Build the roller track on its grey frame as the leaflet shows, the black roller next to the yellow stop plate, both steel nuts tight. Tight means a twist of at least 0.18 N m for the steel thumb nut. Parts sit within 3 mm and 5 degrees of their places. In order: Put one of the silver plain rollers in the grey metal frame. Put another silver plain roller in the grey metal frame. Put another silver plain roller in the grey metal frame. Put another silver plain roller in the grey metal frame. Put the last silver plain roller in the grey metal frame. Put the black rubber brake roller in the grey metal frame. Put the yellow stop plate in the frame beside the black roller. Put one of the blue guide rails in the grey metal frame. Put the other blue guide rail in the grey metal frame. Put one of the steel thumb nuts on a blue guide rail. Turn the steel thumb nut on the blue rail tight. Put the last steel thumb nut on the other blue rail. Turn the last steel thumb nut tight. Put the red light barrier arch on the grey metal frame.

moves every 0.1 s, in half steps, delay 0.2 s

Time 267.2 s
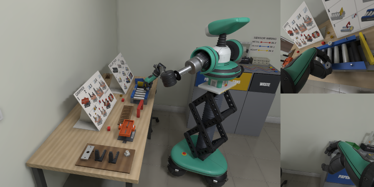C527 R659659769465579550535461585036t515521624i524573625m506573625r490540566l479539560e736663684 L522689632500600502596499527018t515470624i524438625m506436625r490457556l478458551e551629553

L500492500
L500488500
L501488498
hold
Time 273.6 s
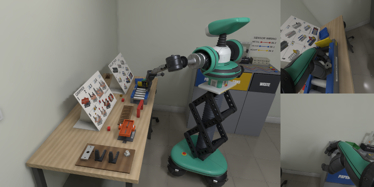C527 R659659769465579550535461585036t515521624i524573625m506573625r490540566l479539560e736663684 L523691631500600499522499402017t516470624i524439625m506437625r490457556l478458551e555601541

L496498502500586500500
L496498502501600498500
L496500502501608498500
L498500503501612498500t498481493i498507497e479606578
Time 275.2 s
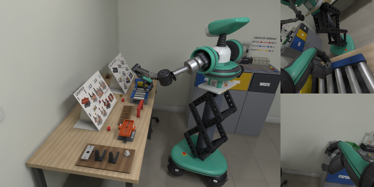C527 R658659769465579550535461585036t515521624i524573625m506573625r490540566l479539560e736663684 L522691631500600500400500490018t516471624i523438625m507437625r490457556l478458551e547634568

L500500500500388500500t499501500i500498500m500497500
L500498500501382498500t500501500i500498500m500497500
L500496500501380498500t500505500i500494500m500494500r500501502l500501502
L502496501503382499500r500501503l500501503
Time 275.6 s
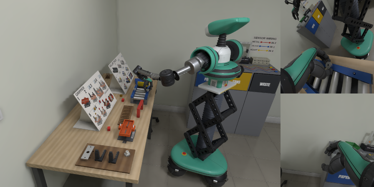C527 R659659769465579550535461585036t515521624i524573625m506573625r490540566l479539560e736663684 L522691632499600499428499430024t516473624i523435625m507434625r490457556l478458551e551627552

L502498501502396501500r500502507l501502506
L502500501502414501500i500498500r500500505l501501504
L502500501502424501500r500501503
L500500500503432499500r500500502l500500502
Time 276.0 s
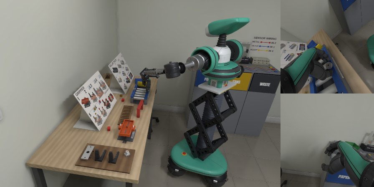C527 R659659769465579550535461585036t515521624i524573625m506573625r490540566l479539560e736663684 L522691631500600499492499400033t515477624i523430625m507429625r490459562l478460556e554607542

L502500501503442499500r500500502e504466500
L502498501501448498500r500500502
L503498502500448500500r500500502l500500502
L500498500500446500500
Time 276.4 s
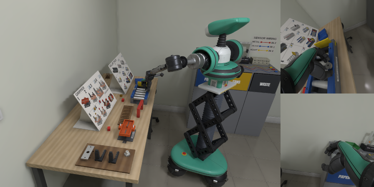C527 R659659769465579550535462585036t515521624i524573625m506573625r490540566l479539560e736664684 L522691631500600500534500406034t515478624i523429625m507429625r490459564l478460558e555599541

L500500500500436500500r500500502
L498500499500424500500l501501501
L497498501502414501500t500497500i500502500m500503500
L500500500502400501500t500491500i500508500m500508500
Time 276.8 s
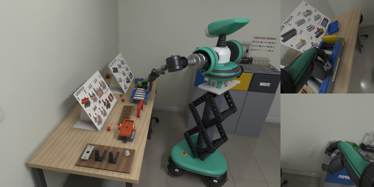C527 R659659769465579550535461585036t515521624i524573625m506573625r490540566l479539560e736664685 L523691631501600500570499428034t515478624i523429625m507429625r490459566l478461560e555601541

L500500500500388500500t500498500i500501500m499500500
L500500500500380500500t500493498i500502499m500502499r500500499l500499499
L499502497498388499500t501486496i499506499m500506498r500500497l500500497e491628567
L501500498497428501500t502479494i499510498m500511497l501500497
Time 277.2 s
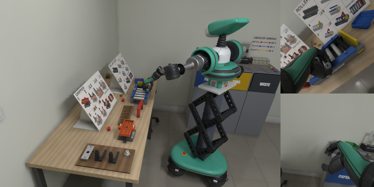C527 R659659769465579550535461585036t515521624i524573625m506573625r490540566l479539560e736664684 L522691632500600502600500493026t515473624i523433625m506432625r490459566l479461560e553620546

L500500500496480500500r500500497l501500497
L498502499497544501500m499508497r500500497l501499497
L498500499498592499500i499506498r500500497
L498500499497618501500t502482494r500500497l500500498
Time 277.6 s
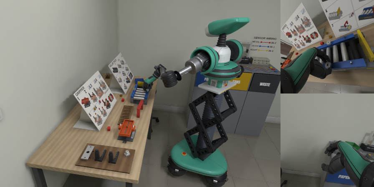C527 R659659770465579550535462585036t515521624i524573625m506573625r490540566l479539560e736663684 L522691632500600501599500513017t515469624i523437624m506436624r490459562l479461556e552627550

L500500500498620499500t501482494r500500497l500500498
L500500500500608500500l500500498
L500500500501594498500t500482494r500499497l500499498
L499500502501582498500
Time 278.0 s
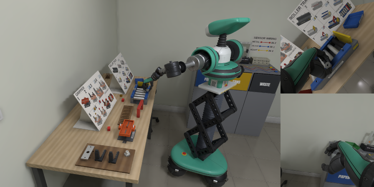C527 R659659769465579550535461585036t515521624i524573625m506573625r490540566l479539560e736663684 L523691631500600499580500440017t516469624i523437624m505437624r490460559l479460553e555604541

L498500503500570500500
L496498502502558501500r499499499l500499499
L496500502502552501500
L496500502502550501500
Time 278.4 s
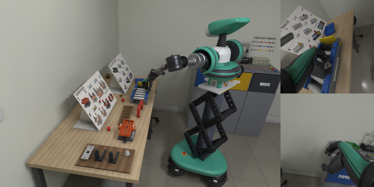C527 R659659769465579550535461585036t515521624i524573625m506573625r490540566l479539560e736663684 L523691631500600499542499409017t515469624i523438624m505437624r490459557l479459552e555598541

L496500502500554500500t500482494r500499499
L496500502501562498500
L497498505501570498500
L497498505501578498500
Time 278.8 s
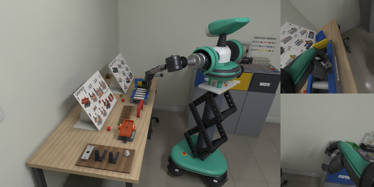C527 R659659769465579550535461585036t515521624i524573625m506573625r490540566l479539560e736663684 L523691631500600499506499400017t516469624i523437624m506437624r490458556l478459551e555602542

L498498503501594498500
L498500503501610498500
L498500503501618498500
L500500504500622500500t498482494
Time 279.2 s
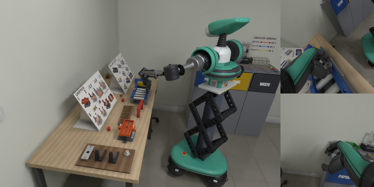C527 R659659769465579550535461585036t515521624i524573625m506573625r490540566l479539560e736663684 L522691631500600500447500415017t517469624i523437624m506437624r490457556l478459551e552621547

L502500504500622500500
L502500504498612499500
L504500505498572499500
L504500505
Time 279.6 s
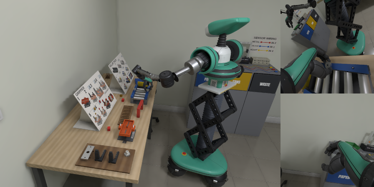C527 R658659769465579550535461585036t515521624i524573625m506573625r490540566l479539560e736663684 L522691631499600501402500480017t516469624i523437624m506437624r490457556l478459551e549636566

hold
hold
Lt497484495
Lt499492498i500503499m500503499
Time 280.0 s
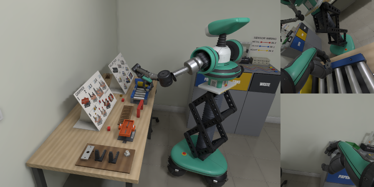C527 R658659769465579550535461585036t515521624i524573625m506573625r490540566l479539560e736663684 L522691631499600500400499492017t516469624i523437624m506437624r490457556l478459551e548636569

L504500505500490500500t501500500i500499500m500499500
L502500504500454500500t500501500e505488464
L503500502501414498500t500501500i500498500m500498500
L500500500501388498500t499501499i500498500m500497500
L501498498501382498500t500502499i500497500m500496500
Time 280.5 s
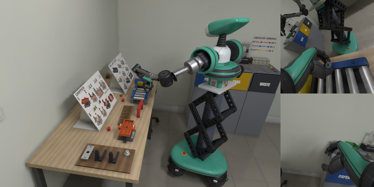C527 R659659770465579550535461585036t515521624i524573625m506573625r490540566l479539560e736663684 L522691632499600500407499464022t516472624i523435624m506435624r490457556l478459551e549634562

L500496500503380499500t500505500i500495501m500496501r500502503l500501503
L502496501503382499500t499506501m500496501r500502506
L502498504503396499500t499504501r500502506l501503504
L502498504503414499500i500498500m501498500r500500503l501501504
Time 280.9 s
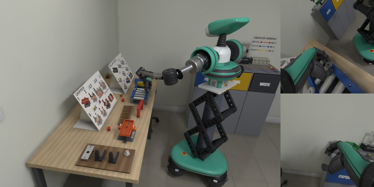C527 R659659769465579550535461585036t515521624i524573625m506573625r490540566l479539560e736663684 L522691631500600499462499407031t516476624i523431625m506431625r490459559l478459553e553617544

L501500503502424501500r500500502l500500503e505418496
L500500500502434501500r500500502l500500503
L502500501503446499500r500500502
L503500499501454498500r500500502
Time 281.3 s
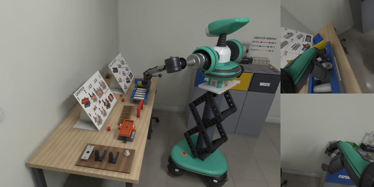C527 R659659770465579550535461585036t515521624i524573625m506573625r490540566l479539560e736663684 L522691631499600499516499401035t515478624i523429625m507429625r490460563l478461557e554599542

L502498501501454498500r500500502l500500501e503490499
L500498500500454500500
L500500500500446500500
L498500499500432500500
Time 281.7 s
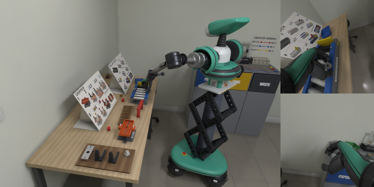C527 R659659769465579550535462585036t515521624i524573625m506573625r490540566l479539560e736663684 L523691631501600500546500411035t515478624i523429625m507429625r490460565l478461559e555596543

L499500502502420501500t500499500
L497498501501406503500t500493500i500505500m500506500
L498500499499392502500t500489500i500511500m500511500
L498500499500380500500t500496499i500501500m500501500l501500500
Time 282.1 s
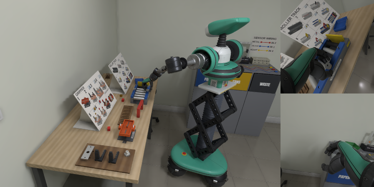C527 R659659769465579550535461585036t515521624i524573625m506573625r490540566l479539560e736663684 L522691631500600500584500446032t515476625i523430625m507430625r490460566l478461559e554605542

L501502498498378499500t501490498i500504499m499503499r500500498l501500498
L501500498498406499500t502483495i499505498m499505497r500500497
L502500501498452499500t503480494i499508498m499508497r500500497l501500497
L498500499497514501500t502482494i499507498m500509497r500500497
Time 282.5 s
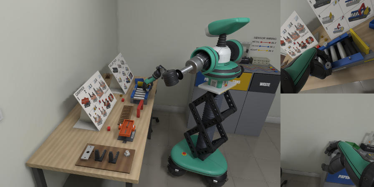C527 R659659769465579550535461585036t515521624i524573625m506573625r490540566l479539560e736663684 L523691632500600501598500518019t514470624i523436625m506435625r490460564l479461558e553631551

L498500499497572501500t503482494i499507498r500500497l501499498
L498500499497608501500r500500497l500500498
L498500499498622499500r500500497l500500498
L499498502498616499500l500500498
